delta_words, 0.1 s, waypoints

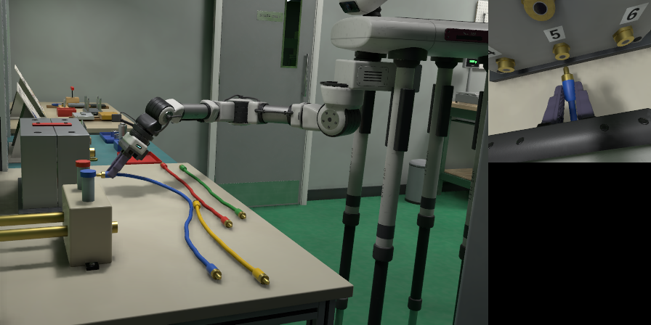R -358 366 1485, -56 79 -23, -38 0 92, 17. Base. Camera 1281, 1 21 98, 100 -6 0

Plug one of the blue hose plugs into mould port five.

R left 13 up 2 near 7 tipaway 0 close 17 B500500500
